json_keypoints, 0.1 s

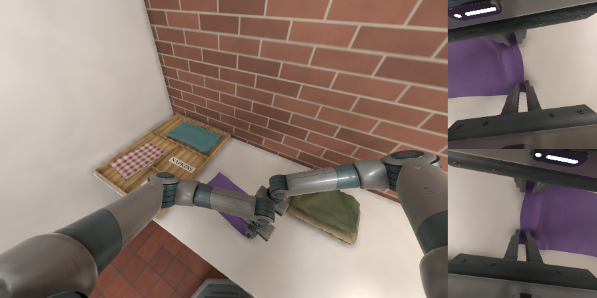R 471 -180 813, 4 5 -100, 62 78 7, 15. L 378 -108 813, 4 5 -100, -63 -78 -7, 16. Base. Head 2 45. Camera 134 0 1587, 71 2 -71, 3 -100 0
{"right": {"points": [466.3, -185.8, 933.0, 460.3, -193.6, 812.0, 482.3, -165.8, 814.4]}, "left": {"points": [372.9, -114.2, 933.0, 366.4, -122.1, 812.1, 389.2, -94.0, 814.4]}, "base": [0.0, 0.0, 0.000], "head": [0.033, 0.786]}

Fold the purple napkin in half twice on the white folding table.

{"right": {"points": [468.2, -184.8, 930.0, 463.7, -190.5, 809.2, 482.5, -166.6, 811.3]}, "left": {"points": [375.8, -110.1, 929.1, 370.8, -116.0, 808.4, 390.2, -91.6, 810.4]}, "base": [-0.1, -0.1, 0.000]}
